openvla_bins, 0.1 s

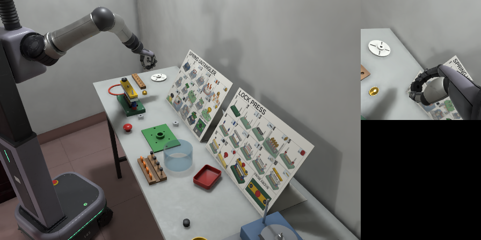R -167 -282 1653, 2 82 57, 91 -24 32, 23, tips 13 20 104, 20 55 105, 6 57 105, -8 36 46. Base. Camera 887, -2 -82 -57

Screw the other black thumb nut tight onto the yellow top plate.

128 128 128 128 128 128 26 128 128 128 128 128 128 128 128 128 128 128 128 106 123 128
